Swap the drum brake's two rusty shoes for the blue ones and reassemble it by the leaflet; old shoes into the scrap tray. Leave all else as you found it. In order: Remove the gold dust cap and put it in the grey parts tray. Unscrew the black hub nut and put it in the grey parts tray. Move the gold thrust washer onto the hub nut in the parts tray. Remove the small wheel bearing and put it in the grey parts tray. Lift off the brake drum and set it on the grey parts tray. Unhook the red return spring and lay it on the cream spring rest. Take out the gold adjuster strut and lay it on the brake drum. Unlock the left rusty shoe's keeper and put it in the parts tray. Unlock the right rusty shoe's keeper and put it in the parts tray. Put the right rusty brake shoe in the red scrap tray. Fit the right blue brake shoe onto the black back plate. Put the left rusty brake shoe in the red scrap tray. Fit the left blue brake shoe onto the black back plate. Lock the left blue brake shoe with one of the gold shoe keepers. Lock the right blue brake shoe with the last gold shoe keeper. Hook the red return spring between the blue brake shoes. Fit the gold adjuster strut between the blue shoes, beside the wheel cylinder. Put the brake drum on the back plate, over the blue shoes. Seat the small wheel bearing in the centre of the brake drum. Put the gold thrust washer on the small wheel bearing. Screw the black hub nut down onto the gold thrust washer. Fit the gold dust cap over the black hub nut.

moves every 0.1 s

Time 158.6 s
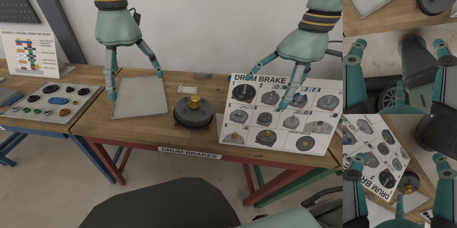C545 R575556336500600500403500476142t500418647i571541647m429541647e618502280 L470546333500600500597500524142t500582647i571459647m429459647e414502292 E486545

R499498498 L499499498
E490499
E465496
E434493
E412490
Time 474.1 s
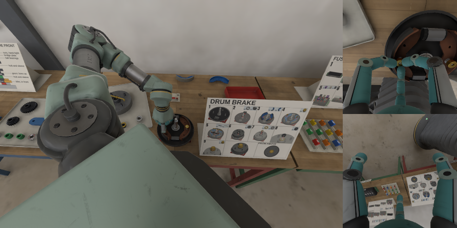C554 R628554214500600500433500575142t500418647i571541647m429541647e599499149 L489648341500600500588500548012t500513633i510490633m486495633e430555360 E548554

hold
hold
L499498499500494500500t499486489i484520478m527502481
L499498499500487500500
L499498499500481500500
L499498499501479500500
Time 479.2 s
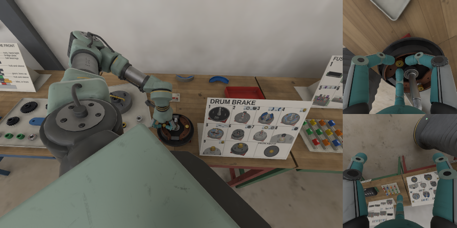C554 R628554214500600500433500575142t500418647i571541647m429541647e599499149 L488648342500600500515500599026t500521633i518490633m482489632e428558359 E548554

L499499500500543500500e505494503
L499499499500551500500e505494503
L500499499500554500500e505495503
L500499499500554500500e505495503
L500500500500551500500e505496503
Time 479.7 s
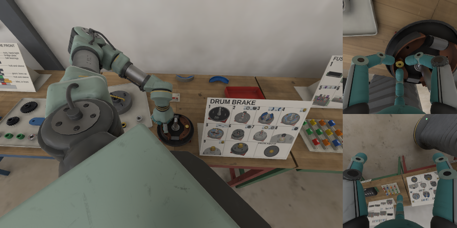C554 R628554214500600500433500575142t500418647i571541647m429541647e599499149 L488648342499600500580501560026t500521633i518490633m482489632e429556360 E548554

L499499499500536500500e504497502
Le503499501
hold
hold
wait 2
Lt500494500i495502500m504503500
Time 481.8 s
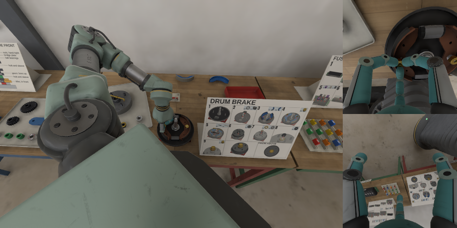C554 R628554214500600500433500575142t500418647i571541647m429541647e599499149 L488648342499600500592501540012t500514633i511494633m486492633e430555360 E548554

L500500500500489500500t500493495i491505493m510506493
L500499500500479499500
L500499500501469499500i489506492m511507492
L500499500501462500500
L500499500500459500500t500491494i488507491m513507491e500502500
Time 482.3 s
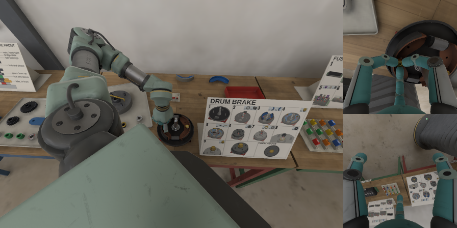C554 R628554214500600500433500575142t500418647i571541647m429541647e599499150 L489648342499600500569500572012t500514632i511494633m487492633e429556360 E548554

L500499500500458500500e500502500
L500499500500458499500e499502499
L500498500501458500500
L500498501500458500500i486507490m513509491
L500499501500466500500
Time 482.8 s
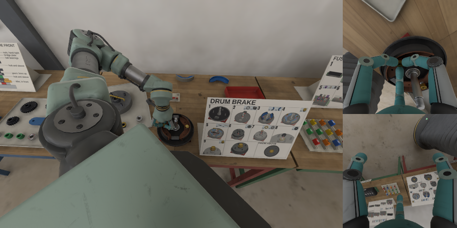C554 R628554214500600500433500575142t500418647i571541647m429541647e599499150 L488648342499600500514500599012t500513633i511494633m487492633e428557359 E548554

L500499501500479499500
hold
hold
hold
hold
L500498501
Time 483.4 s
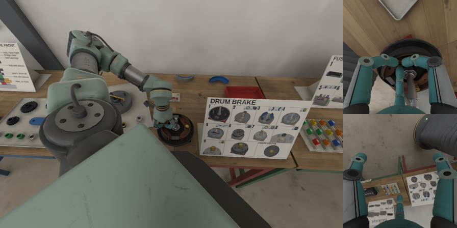C554 R628554214500600500433500575142t500418647i571541647m429541647e599499150 L488648342500600500501500600012t500513633i511494633m487492633e428558359 E548554

hold
L500498500
L500497500
hold
L500497500
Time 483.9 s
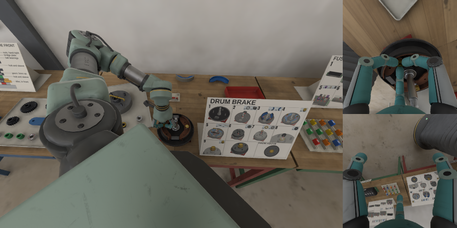C554 R628554214500600500433500575142t500418647i571541647m429541647e599499150 L488647341500600500501500600012t500513633i511494633m486492633e427558359 E548554

hold
hold
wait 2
Li487507491m514508489
hold
hold
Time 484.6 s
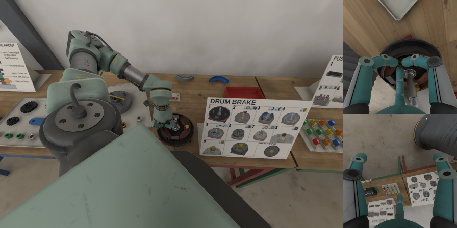C554 R628554214500600500433500575142t500418647i571541647m429541647e599499149 L488647341500600500501500600012t500513633i511493633m486492633e427558359 E548554

L500497500
L500495499
L500494499
L500494499
L499494499
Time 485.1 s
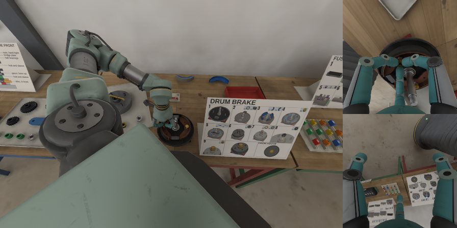C554 R628554214500600500433500575142t500418647i571541647m429541647e599499149 L488646341500600500501500600012t500513633i511494633m486492633e427557358 E548554

L499494499
L499493499
L499494499
L499494499
L499494499
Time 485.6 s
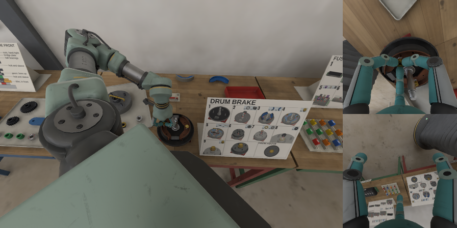C554 R628554214500600500433500575142t500418647i571541647m429541647e599499149 L488643341500600500501500600012t500513633i511494633m486492633e426556358 E548554

L499494499
hold
hold
hold
L497492501
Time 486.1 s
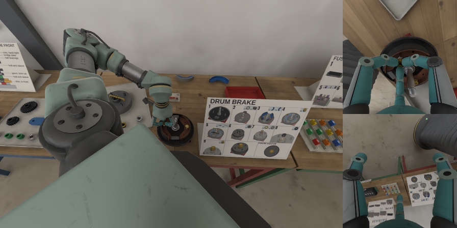C554 R628554214500600500433500575142t500418647i571541647m429541647e599499149 L488642341500600500501500600012t500513633i511494633m486492633e425556358 E548554

L493486503
L486483508
L478486514
L473490519
L470495521
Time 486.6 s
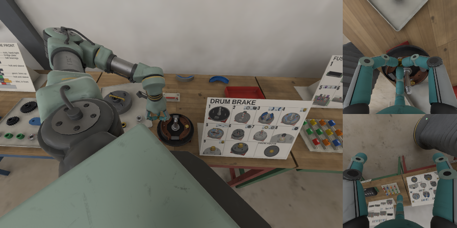C554 R628554214500600500433500575142t500418647i571541647m429541647e599499149 L481637347500600500501500600012t500513633i511494633m486492633e416553353 E548554

L471499522
L472501523501500501500
L473502525
L475503525
L476504526
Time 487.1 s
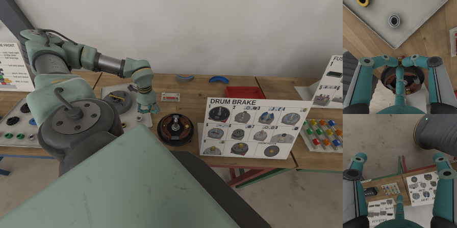C554 R628554214500600500433500575142t500418647i571541647m429541647e599499149 L469638358499600500501500600012t500513633i511494633m486492633e406551346 E548554

L478505526
L478507528e493502494
L479508528
L479508529
L480507529
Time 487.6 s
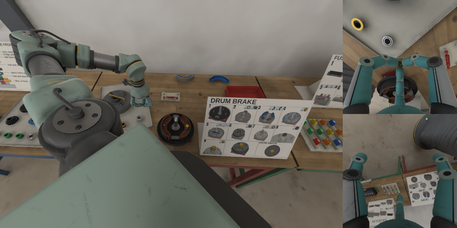C554 R628553214500600500433500575142t500418647i571541647m429541647e599498150 L460641371500600500502500600012t500513633i511494633m486492633e403551343 E548554

L479509529
L480513527
L482518524
L486523519
L491528513
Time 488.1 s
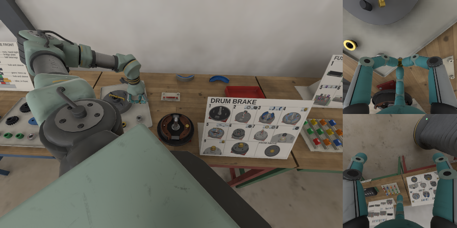C554 R628553214500600500433500575142t500418647i571541647m429541647e599498150 L452649382500600500501500600012t500513633i511494633m486492633e405551345 E548554

L495530507
L497526502
L498519500
L499510499i488507490m515508488
hold
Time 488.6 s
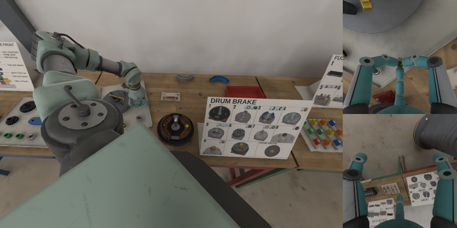C554 R628553214500600500433500575142t500418647i571541647m429541647e599498149 L451658383499600500502500600012t500513633i511494633m487492633e410554348 E548554

hold
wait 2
L500500499
L499501499
L499502499
hold
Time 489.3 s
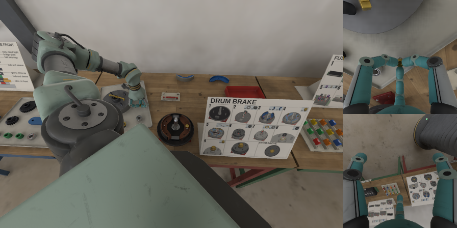C554 R628553214500600500433500575142t500418647i571541647m429541647e599498149 L451659383499600501501499600012t500513633i511494633m487492633e410554349 E548554

L500501499
L500501498
L500501498
L499501498
L499501499
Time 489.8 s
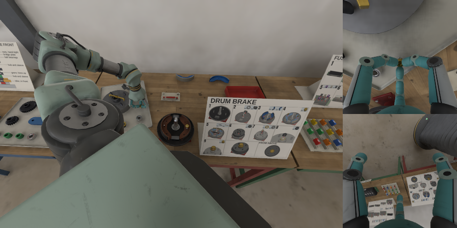C554 R628553214500600500433500575142t500418647i571541647m429541647e599498149 L451660383499600501501499600012t500513633i511494633m487492633e410555349 E548554

L499501499
L500501499
L500501499
L500501499
L499501499
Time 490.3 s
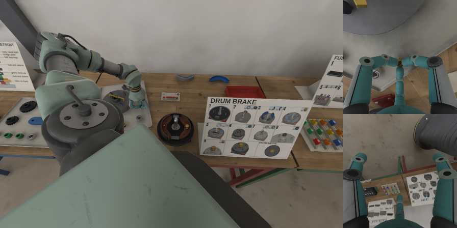C554 R628553214500600500433500575142t500418647i571541647m429541647e599498149 L451661383499600501502500600012t500513633i511494633m487492633e411555349 E548554

L499501499
L499501499
L500501499
hold
L500498499
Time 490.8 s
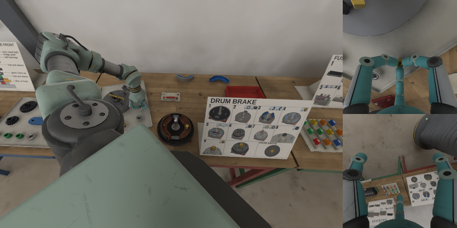C554 R628553214500600500433500575142t500418647i571541647m429541647e599498149 L451662383499600501501499600012t500514633i511494633m487492633e411555350 E548554

hold
hold
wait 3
Lt500492495i488506491m514508489
L500499499t500496498i494503496m507504495
Lt500501500i500500501m500500501
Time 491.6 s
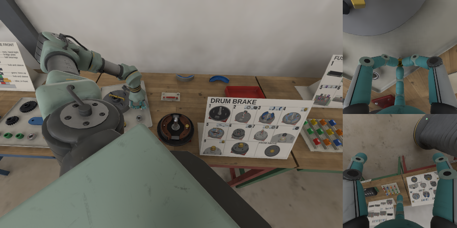C554 R628553214500600500433500575142t500418647i571541647m429541647e599498149 L451662383499600501501499600012t500514633i511494633m487493633e411555350 E548554

Lt500502500i502499500m499499500
Lt500503500i503498500m497498500
Lt500504500i504497500m496497500
Lt500507500i507496500m494497500
Lm496498500
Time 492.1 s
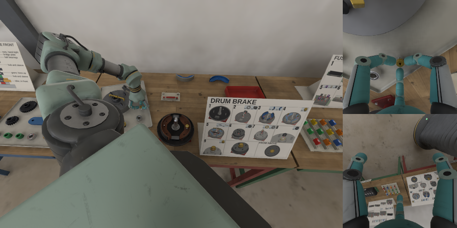C554 R628553214500600500433500575142t500418647i571541647m429541647e599498149 L451662383499600501501499600024t500520633i516491633m482490633e411555350 E548554

Li504498499
hold
hold
Lm500500499
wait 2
L499497499
L499489499
L500479499500501500500
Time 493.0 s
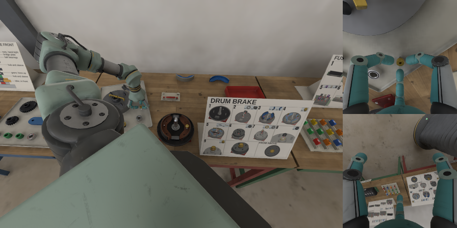C554 R628553214500600500433500575142t500418647i571541647m429541647e599498149 L451662383499600501502500600028t500523633i519489632m481489632e411555349 E548554

L502465498
L505456496
L512452492
L520455489
L529461485499501500500
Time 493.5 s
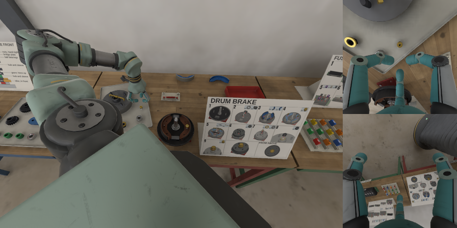C554 R628553214500600500433500575142t500418647i571541647m429541647e599498150 L456643381500600501502499600028t500523633i519489632m481489632e405551345 E548554

L535467482
L539470480
L540472480500501500500
L541474480
L541477479
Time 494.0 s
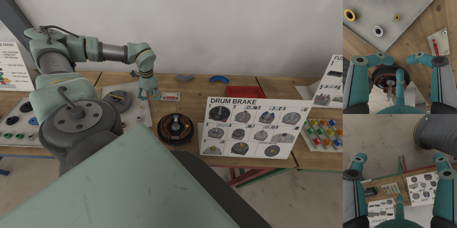C554 R628553214500600500433500575142t500418647i571541647m429541647e599498150 L473630372499600500504500600028t500523633i519489632m481489632e409551348 E548554

L542482476
L543487474500501500500
L543493472
L543497471e538502522
L543498470499501499500
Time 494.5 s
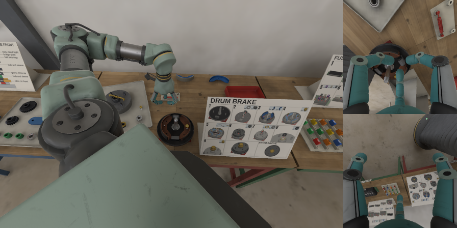C554 R628553214500600500433500575142t500418647i571541647m429541647e599498149 L490626362499600501505500600028t500523633i519489632m481489632e422552356 E548554

L543497470
L542497470
L542498470
L541500470
L539505469500501500500
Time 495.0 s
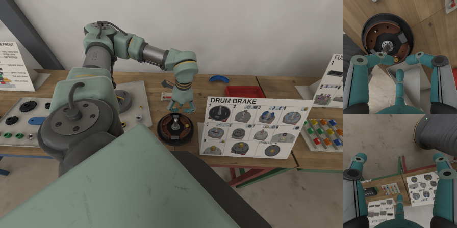C554 R628552214500600500433500575142t500418647i571541647m429541647e598498149 L511626348500600500505500600028t500523633i519489632m481489632e441554364 E548554

L530516471
L519527474
L507531482
L501527490500501499500
L498516496
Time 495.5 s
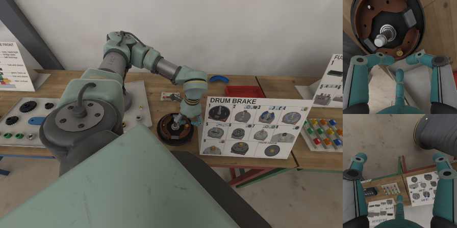C554 R628552213500600500433500575142t500418647i571541647m429541647e598498149 L517637339500600500507500600028t500523633i519489632m481489632e454561366 E548554

L498507499
hold
hold
hold
hold
hold
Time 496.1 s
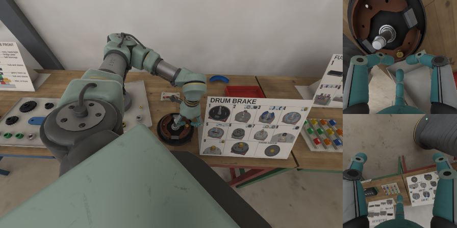C554 R628552214500600500433500575142t500418647i571541647m429541647e598498149 L517638339500600500507500600028t500523633i519489632m481489632e454562365 E548554

hold
hold
L499499500
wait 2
L499500500t500498499i498501499m502501499
L498502500500501500500t500495497i495503497m505503497
L498505500t500498499i498501499m502501499
L498506500500502500500t500501500i501499501m499499501
L499506499t500502501
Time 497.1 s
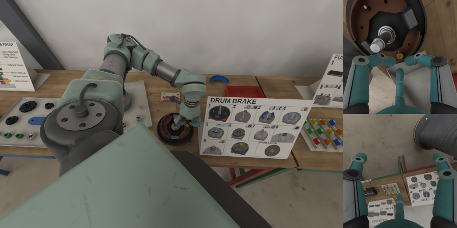C554 R628552214500600500433500575142t500418647i571541647m429541647e598498149 L517639340500600500508500600023t500520632i516491631m483490631e454563365 E548554

L499505500500502500500t500501501
L499506500
L499506500500502500500
L499506500
L499506500500502500500
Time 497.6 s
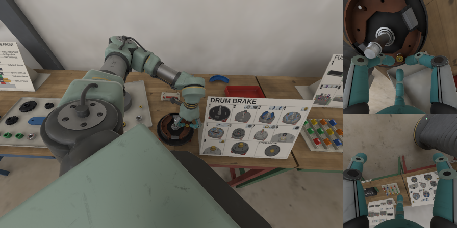C554 R628552214500600500433500575142t500418647i571541647m429541647e598498149 L517642340500600500511500599026t500521632i518489632m482489632e454564365 E548554

L498506500
L498506499
L499506499
L499506499
L499505499
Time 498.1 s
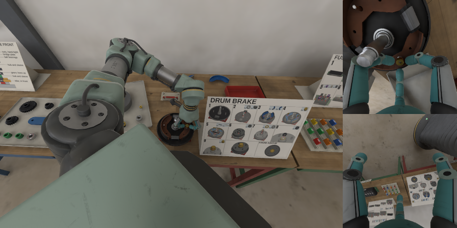C554 R628552214500600500433500575142t500418647i571541647m429541647e598498149 L517646340500600500512500599026t500521632i518489632m482489632e454566365 E548554

L499503500
L499501500
hold
hold
Lt500497500i498501500m502501500
Lt500495500i496502500m504502500
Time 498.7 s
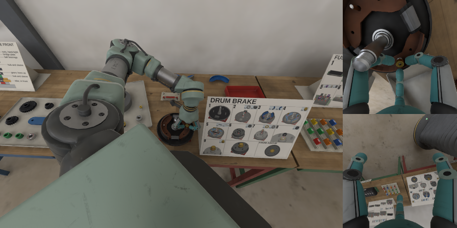C554 R628552214500600500433500575142t500418647i571541647m429541647e598498149 L517647340500600500512500599025t500520632i518490632m482489632e454567365 E548554

Lt500495500
Lt500496500i496502500m504502500
Lt500496500i496503500m504502500
Lt500496500i496503500m504502500
Lt500496500i496503500m499500500
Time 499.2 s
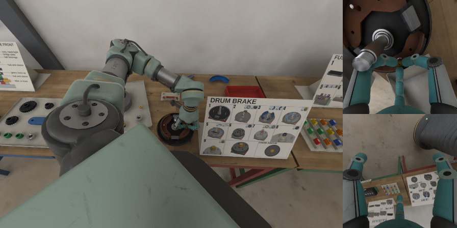C554 R628552214500600500433500575142t500418647i571541647m429541647e598498149 L517647340500600500512500599012t500513633i512493632m487492633e454567365 E548554

Lt500501500i498501500m499500500
Lt500498498i496502497m505503497
Lt500494495i492505493m509506494
Li492505493
Lm510506494
hold
Li491505493
Lt500493495m510506493
Lm511506493
L499499499500499500500i490506492
L499499500500494500500t500492495
L499499500500486500500m512507492e501500500
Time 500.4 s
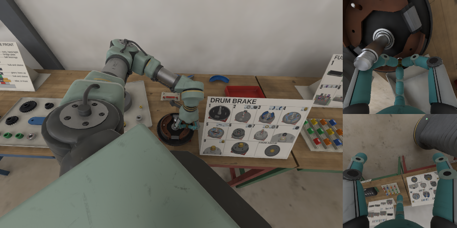C554 R628552214500600500433500575142t500418647i571541647m429541647e598498149 L517647340500600500508500600012t500513633i512494633m487492633e454567365 E548554

L499499500500475500500i489506492
L499499500500466500500t500492494i488506491
L499499500500461500500t500491494i486505490m511509491
L499499500500459500500m511510491
L499499500500459500500m510511491
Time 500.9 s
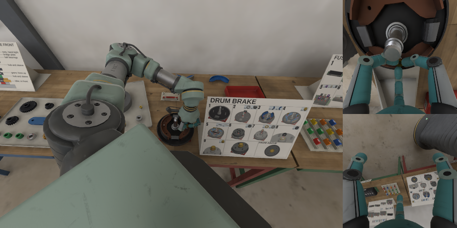C554 R628552214500600500433500575142t500418647i571541647m429541647e598498150 L517647340500600499457500590012t500513633i513496633m488490633e453570364 E548554

L498499500500458500500i484503490
L498499500500458500500
L499498501500459500500e499506498
L499499501500470500500m511512490
hold
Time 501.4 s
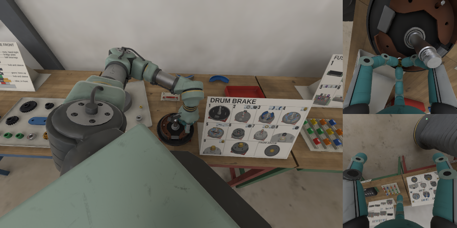C554 R628553214500600500433500575142t500418647i571541647m429541647e598498150 L517647340500600499415500553012t500513633i512495633m487491633e452573363 E548554

hold
L499499502
L499499502500500500500
hold
hold
L500499502500508500500t500495496i491502494m507507494
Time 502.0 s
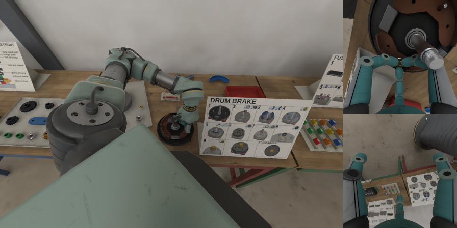C554 R628553214500600500433500575142t500418647i571541647m429541647e598498150 L517646340500600499414500551012t500513633i511494633m487491633e452573363 E548554

L500499503500518500500t500499499i498500499m502501499
L500499503500533500500t500501500i501500500m499499500
L500499502500545499500t500503500i502499500m497498500
L500500501500553499500t500505500i503499499m496497500
L499500500500556500500t500507500i506498499m494497500
